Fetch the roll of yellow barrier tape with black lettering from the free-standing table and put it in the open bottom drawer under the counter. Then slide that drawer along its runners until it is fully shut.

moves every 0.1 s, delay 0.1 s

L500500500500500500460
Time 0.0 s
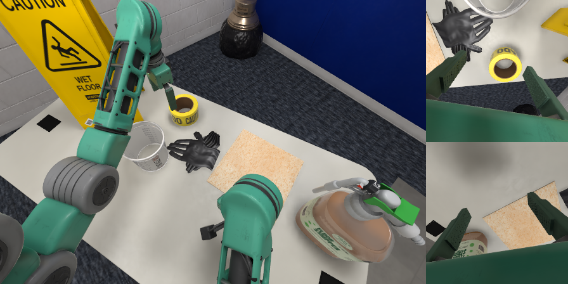C561 R519639268500600500436500577104e505600178 L462621366500600500437500577104e436594283 E550561

L501503504500502500460
L502507511500504500460
L503515523500508500500
L504521534500512500500e505500524
L505527541501515500500e506497529
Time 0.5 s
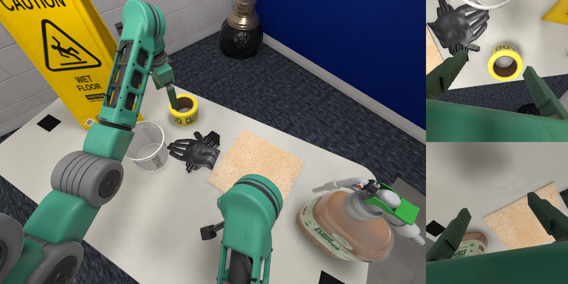C561 R519639268500600500436500577104e505600178 L463627374500600499445501584104e438595289 E550561

L507529545501516499500e507496531
L507533546501516499460
L506533545502514500466
L505535541502511500500
L505537536501508499500
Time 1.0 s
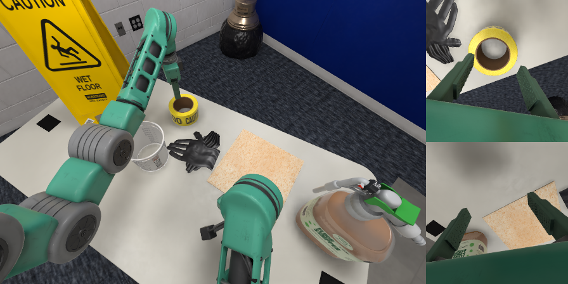C561 R519638268500600500436500577104e505600178 L466642396499600499468501595067e442592306 E550561

L504532528501505499500
L503523519
L502514510
hold
L500502501
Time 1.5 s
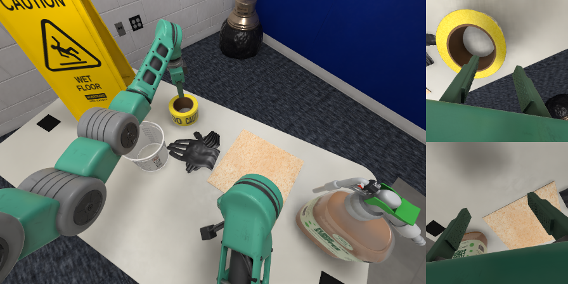C561 R519639268500600500436500577104e505600178 L467653405500600499472501596060e443591314 E550561

hold
hold
L500507500
L499516500
L499525499
L499529500
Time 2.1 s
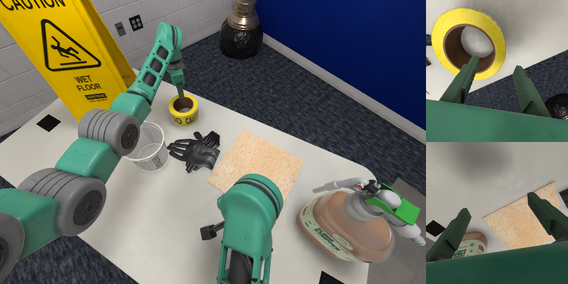C561 R519639268500600500436500577104e505600178 L467657405500600500472500596060e443593313 E550561

L499531500501500500500
L499531500
L499526500
L500519500
L500509501
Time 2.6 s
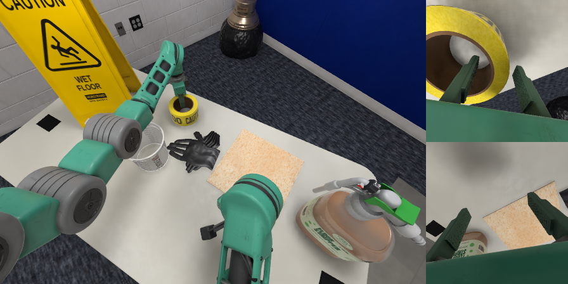C561 R519639268500600500436500577104e505600178 L466671405500600500472500596060e443597314 E550561

L500504500
hold
L500500500500500501460
L500500500500500501460
L500500500500500500460
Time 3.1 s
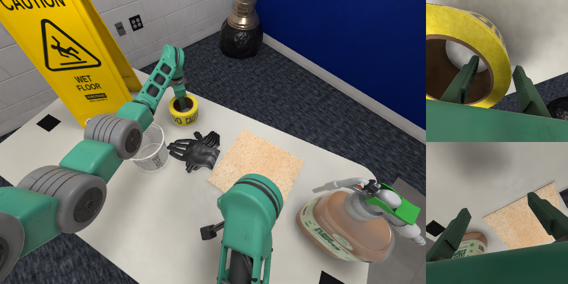C561 R519639268500600500436500577104e505600178 L466673405499600500472499596060e443597314 E550561

hold
L500500500500500500460
L500500500500500500460
L500500500500500500461
L500500500
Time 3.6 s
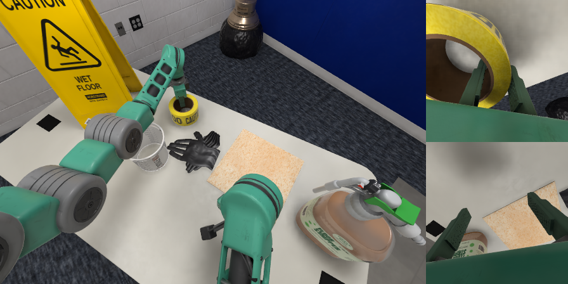C561 R519639268500600500436500577104e505600178 L466673405500600500472499596025e443597314 E550561

hold
hold
hold
hold
R500499500 L500499500
R500496500e500495500 L500495500e500496499
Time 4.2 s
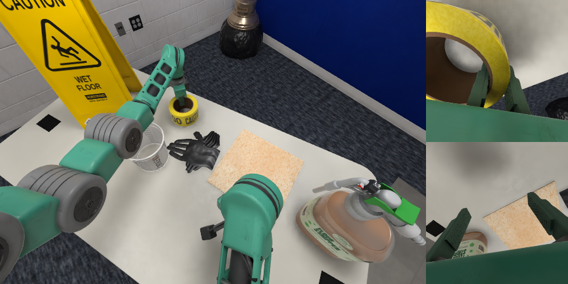C561 R519639268500600500436500577104e505600178 L466673405500600500471500596023e443597314 E550561

R500491500e500490500 L500490501e500490500
R500485500e500485500 L500483501e500483501
R500481501e500481500 L500479501e500479501
R500477501e500478500 L500473501e500477501
R500473501e500476501 L500470500e500476501
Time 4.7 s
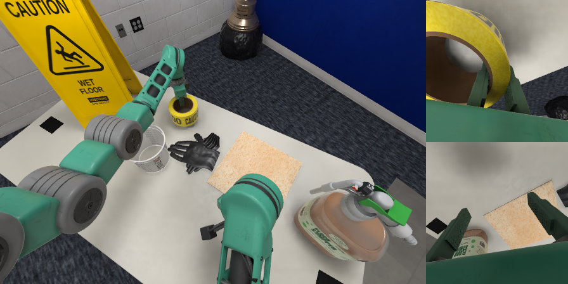C561 R519638268500600500437500577104e505599178 L466673405499600501472499596023e443596313 E550561

R500473500e500475501 L500470500e500475501
R500475501e500475500 L500474500e500475501
R500478500e500476500 L500476500e500475502
R500477500e500477500 L500476500e500475502
R500477500e500477500 L500475501e500475501
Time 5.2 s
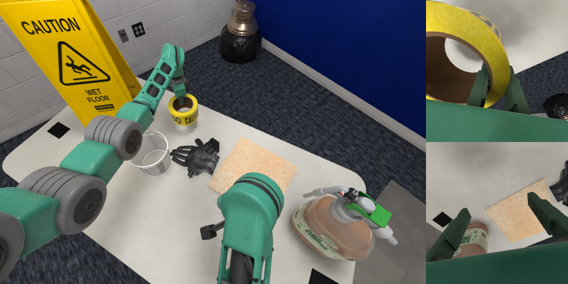C561 R519637268500600500437500577104e505598178 L466672405499600501472499596023e443596313 E550561

R500477500e500477500 L500475501e500475501
R500477500e500477500 L500475500e500475501
R500475501e500476500 L500475500e500475501
R500477501e500477500 L500476500e500475501
R500477501e500477500 L501476500e500475501
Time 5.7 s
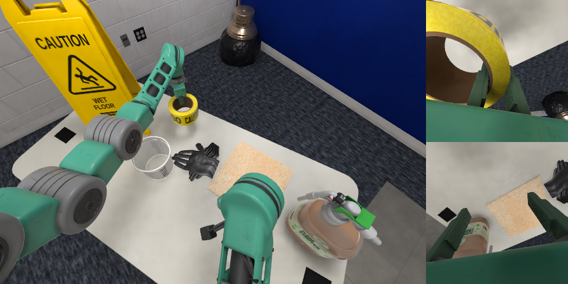C561 R519637268500600500436500577104e505598178 L466671405499600501472499596023e443596313 E550561

R500477500e500477500 L501475500e500475501
R500476500e500476500 L500475500e500476501
R500477500e500477500 L500475500e500476501
R500478501e500477500 L500476500e500476501
R500478501e500478500 L500477500e500476501
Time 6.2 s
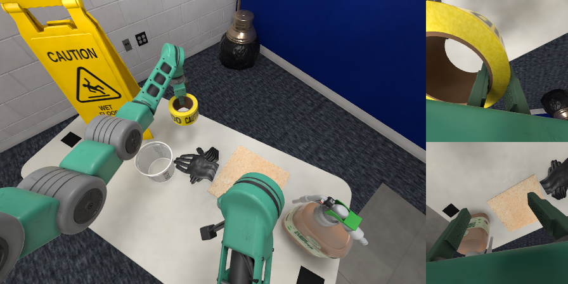C561 R519637268500600500436500577104e505598178 L466671405499600501472499596023e443596313 E550561

R500478500e500478500 L500477500e500476501
R500477500e500478500 L500476500e500476501
R500478500e500478500 L500476501e500476501
R500479501e500478500 L500477501e500477502
R500479501e500479500 L500478500e500477501
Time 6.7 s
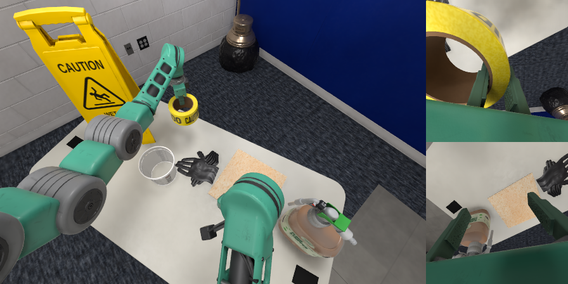C561 R519637268500600500436500577104e505598178 L466671405499600501472499596023e443596313 E550561

R500481500e500480500 L500480500e500477501
R500485500e500483499 L500483500e500478502
R500491500e500488499 L500489500e500484502
R500495501 L500493500499500499500
hold
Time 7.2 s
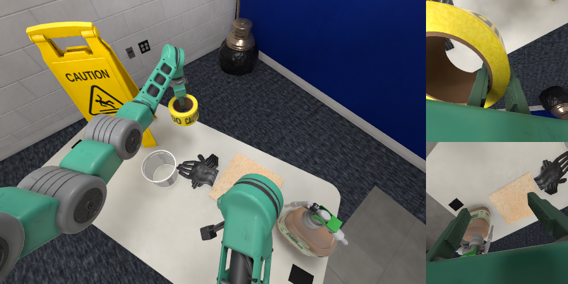C561 R519639268500600500436500577104e505600178 L466673405499600501472499596023e443597314 E550561

R500499500
hold
hold
hold
R505500495 L501489500
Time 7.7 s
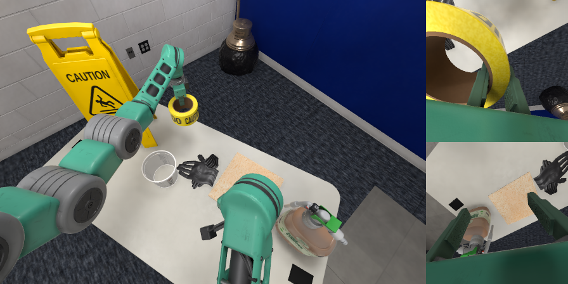C561 R519638268500600500436500577104e505600178 L466673405500600501472499596023e443597314 E550561

R512500487 L501477498
R520500477 L504463491
R527499470 L507457481
R532499464 L512459468
R535500461 L516467457
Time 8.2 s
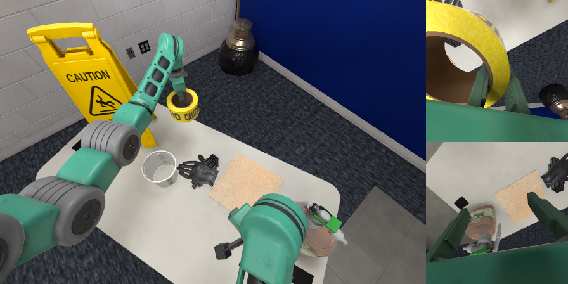C561 R529638257500600500436500577104e504602169 L469656398500600501472499596023e443598306 E550561

R535500460 L519477447
R535500460 L520483444
R535500461 L521485444
R536500460 L522485444
R536500460 L521486444
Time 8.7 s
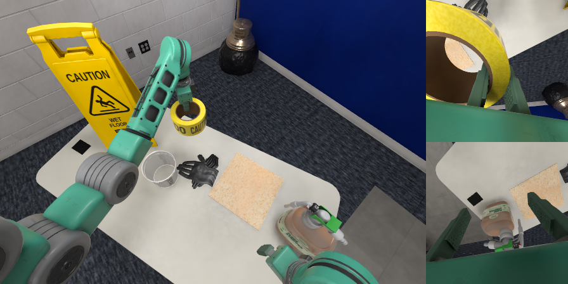C561 R547638236500600500436499577104e501603159 L479647371500600501472499596023e442605286 E550561

R535500461 L521486444
R532500464 L521486444
R529500467 L521486444498500501500e493496467
R522500475 L521486444e492494469
R515500484e498501500 L521486444e491494472
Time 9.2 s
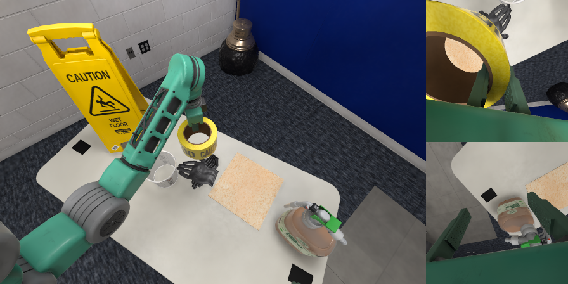C561 R562639219499600500436499577104e497604156 L489641343500600501472499596023e438607268 E550561

R508500493 L520487446
L518487450
L514490461
L510493474
L505497487
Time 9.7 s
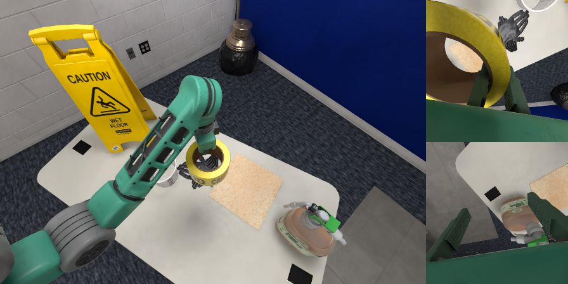C561 R564640217500600500436500577104e497605157 L497636322499600501472499596023e434606259 E550561

L502498495
R500500500
hold
hold
B500497497
B500489489
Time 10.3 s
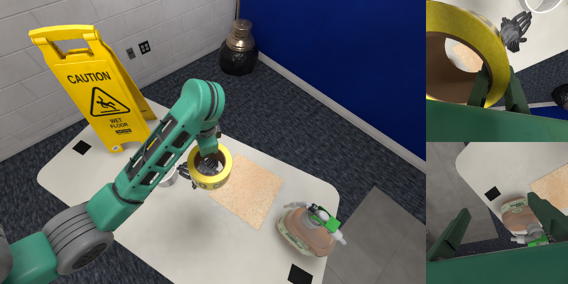C561 R564640217500600500436500577104e497605156 L497636321499600500472499596023e434606259 E550561

B499476476
B499464464
B498453453
B497445445
L501499499499500499500 B496439439
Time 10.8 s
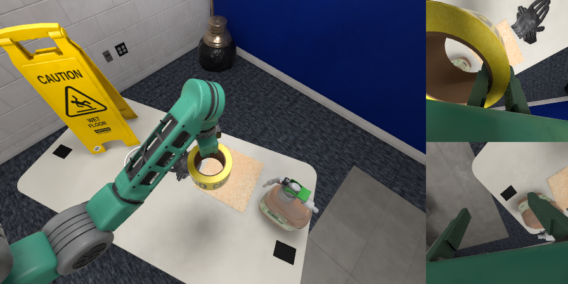C561 R564640217500600500436500577104e497605156 L497636321499600500472500596023e434606259 E550561

B496436435
B496435435
B496438437
B496442441
B497449448
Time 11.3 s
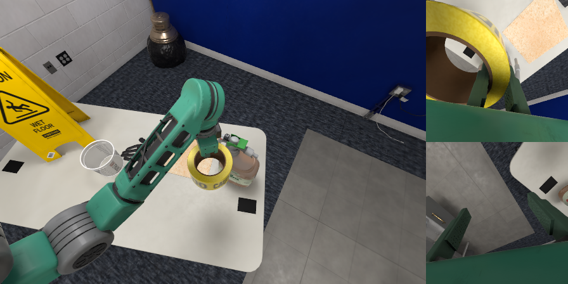C561 R564640217500600500436500577104e497605157 L498636320500600500472500596023e434606259 E550561

B498458458
B499469468
B500481480
B501492491
B505494492
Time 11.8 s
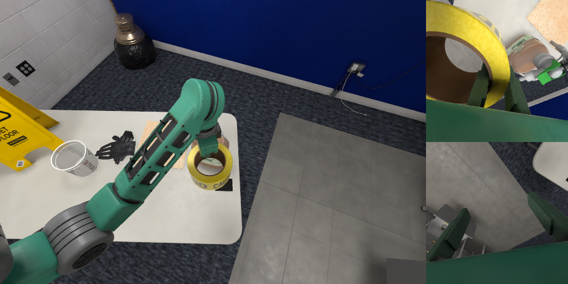C561 R564640217500600500436500577104e497605157 L497636320500600500472500596023e434606259 E550561

B512488482
B521477468
B529467456
B535460447
B539455440
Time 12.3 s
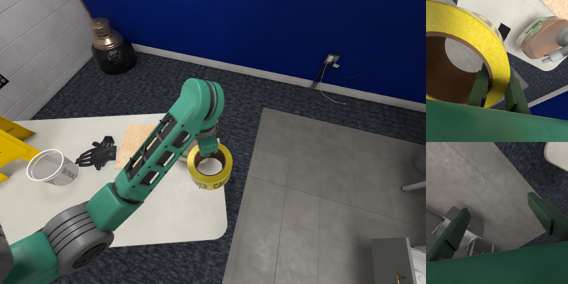C561 R564640217500600500437500577104e497605156 L497636321500600500472500596023e434606259 E550561

B542451435
B542450433
B542451433
B539454437
B536459443
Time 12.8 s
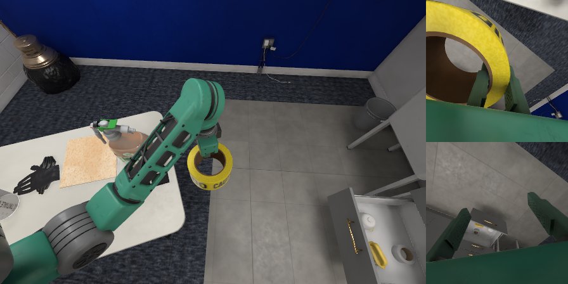C561 R564640217500600500436500577104e497605156 L497636321500600500472500596023e434606259 E550561

B531465452
B524473463
B516482475
B508492487
hold
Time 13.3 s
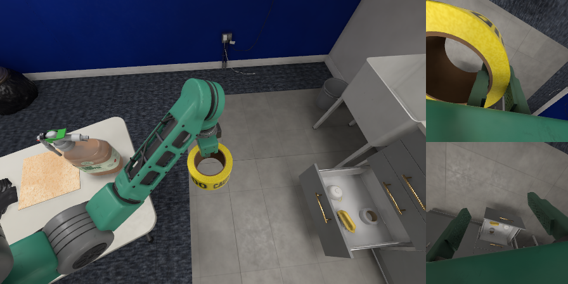C561 R564640217500600500436500577104e497605157 L498636320500600500472500596023e434606259 E550561

B500500500
B502499498
B504499496
B505499495
B506498494
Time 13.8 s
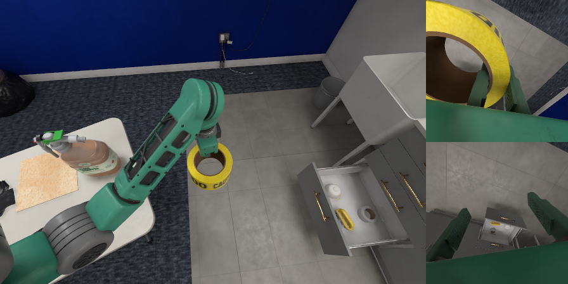C561 R564640217500600500436500577104e497605156 L497636321500600500472500596023e434606259 E550561

B507497493
B508497492
B508497491
B509497491
B509497490
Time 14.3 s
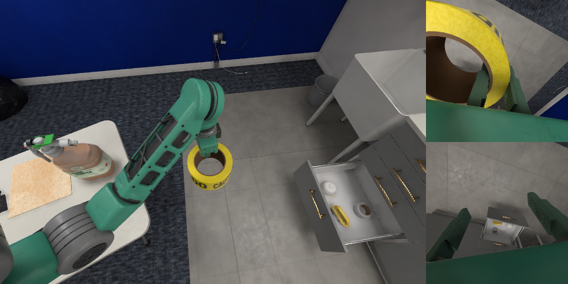C561 R564640217500600500436500577104e497605156 L497636320500600500472500596023e434606259 E550561

B510497489
B510497489
B510497489
B510497489
B510497489
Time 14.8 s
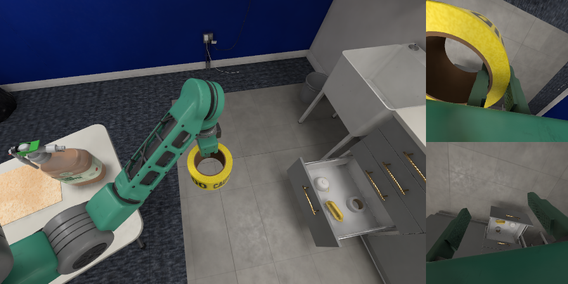C561 R564640217500600500436500577104e497605156 L497636320500600500472500596023e434606259 E550561

B510497489
B510497490
B509497490
B509497490
B508497491
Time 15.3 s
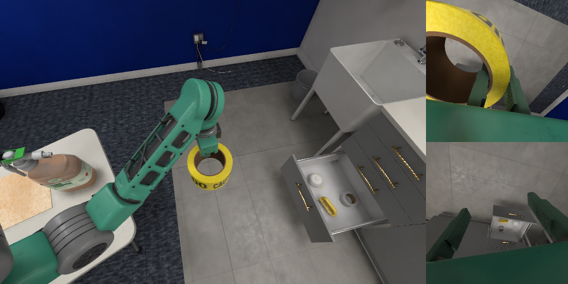C561 R564640217500600500436500577104e497605156 L497636320500600500472500596023e434606259 E550561

B507497492
B506498493
B506499494
B505499495
B504499496
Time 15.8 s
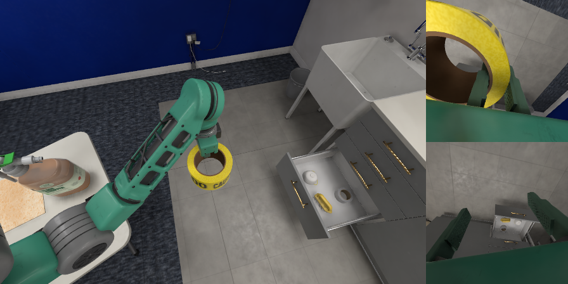C561 R564640217500600500436500577104e497605156 L497636321500600500472500596023e434606259 E550561

hold
B501499499
hold
hold
hold
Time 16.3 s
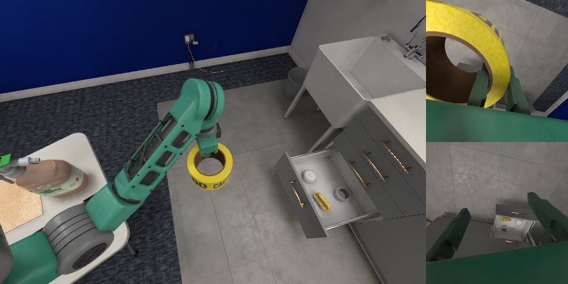C561 R564640217500600500436500577104e497605156 L497636320500600500472500596023e434606259 E550561

hold
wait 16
E499499
E488491
E465475
E435453
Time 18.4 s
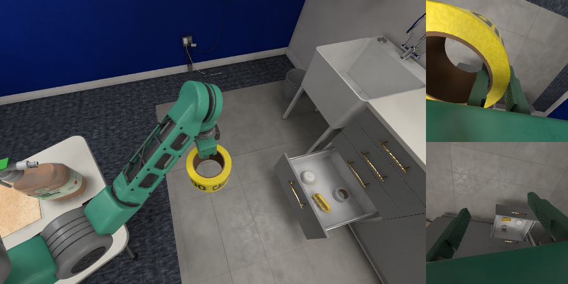C559 R565640219500600500433500574104e501606156 L493636320500600500467500594023e433607255 E548559

E404430
E377411
E356395
E343386
E339383
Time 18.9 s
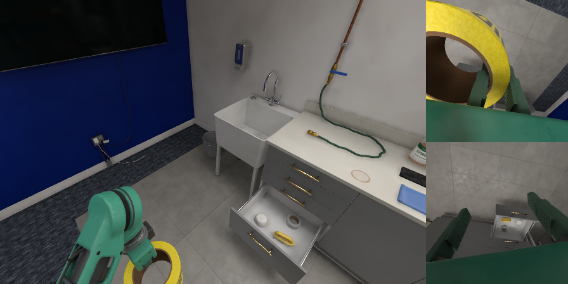C532 R564648254500600500402500519104e551613165 L446644291500600500417500556023e437614203 E511532

E344387
E357397
E380413
E408433
E442457
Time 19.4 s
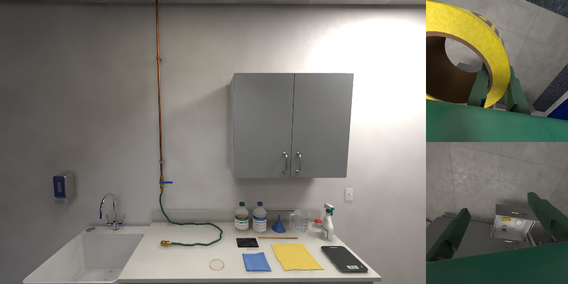C502 R533659286500600500415500448104e583624212 L421655234500600500401500485023e473625163 E469501

hold
hold
hold
hold
hold
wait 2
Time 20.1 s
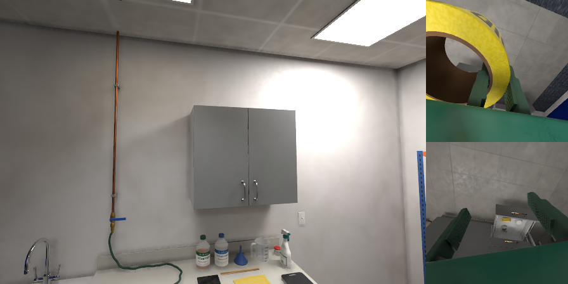C497 R527660289500600500421500439104e585626220 L421657226500600500403500475023e480627161 E463497

E494511
E481535
E464568
E447601
E434626
E427640
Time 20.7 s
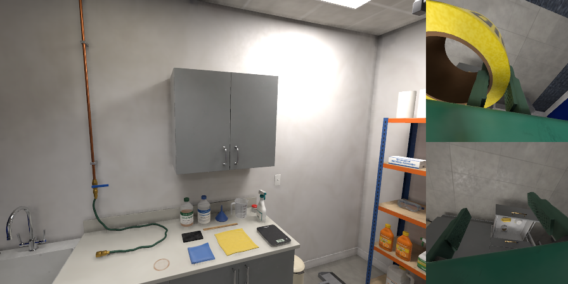C514 R517654292500600500431500428104e585619233 L422650213500600500408500460023e491620158 E454514

E427640
E433627
E447601
E465566
hold
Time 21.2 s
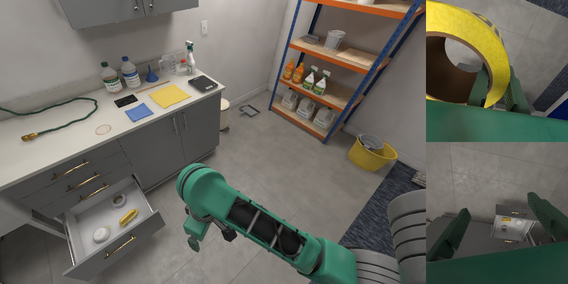C553 R495642300500600500460500408104e579607267 L432638193500600500427500431023e516608165 E434553

hold
hold
hold
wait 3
E509500
E528502
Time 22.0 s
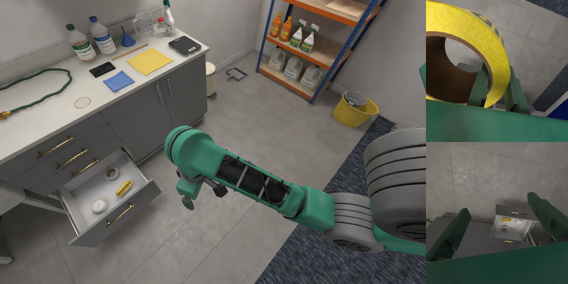C557 R492641301500600500464500407104e577606272 L434637192500600500430500428023e519607167 E431557

E557504
E587506
E616508
E639510
E655512
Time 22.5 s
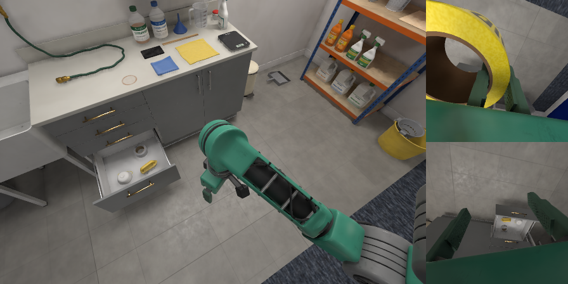C559 R517640300500600500431500428104e585606241 L422636222500600500408500461023e491607167 E454559

E664512
E664512
E656511
E641510
E618509
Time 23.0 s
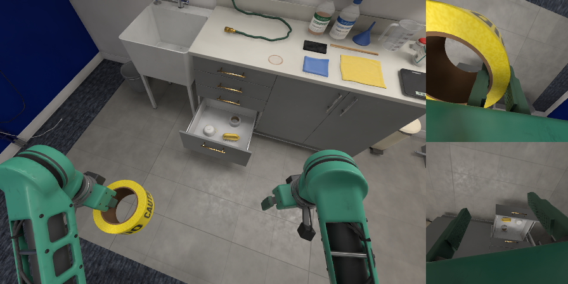C563 R560639269500600500400500505104e559605179 L438636290500600500410500544023e441606202 E503562

E589507
E556504
hold
hold
hold
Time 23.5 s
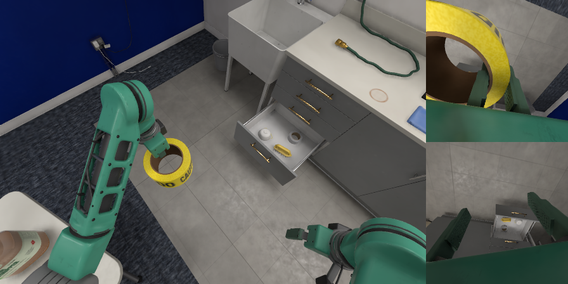C564 R567639246500600500410500543104e532604163 L463635311500600500434500575023e432606229 E525564

hold
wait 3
R500501500 L500500500
R500504500e500504500 L500502500e500503500
R500507500e500507500 L500506500e500506500
R500511500e500511500 L500510500e500510500
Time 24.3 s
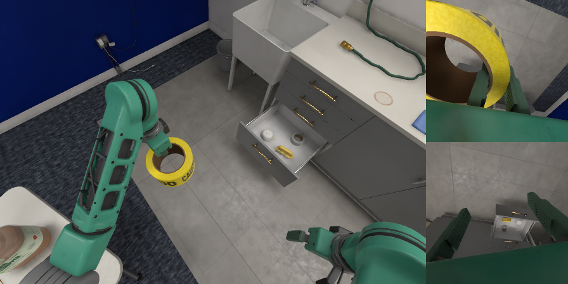C564 R567639245500600500410500544104e532605162 L463635312500600500434500575023e432606229 E526564

R500514500e500514500 L500513500e500513500
R500518500e500518500 L500516500e500517500
R500520500e500520500 L500519500e500519500
R500523501e500523500 L500522500e500522500
R500526500e500525500 L500525500e500524500
